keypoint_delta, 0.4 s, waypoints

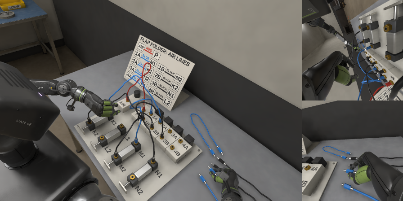R 311 780 356, -37 72 59, 85 -1 53, 1, tips 15 35 124, 16 57 125, 7 45 63, -10 42 56, -22 42 51. L -118 637 572, 87 34 35, -37 -1 93, 11, tips 15 -28 124, 15 -66 125, 6 -43 74, -10 -40 66, -21 -39 60. Base. Camera 826, 4 71 70, 100 -6 0

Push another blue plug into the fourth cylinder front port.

R494477511508529458496528458t504529486i506471485m500500500r500500500l500500500 L500500500498500504502500496t500500500i500500500m500500500r500500500l500500500
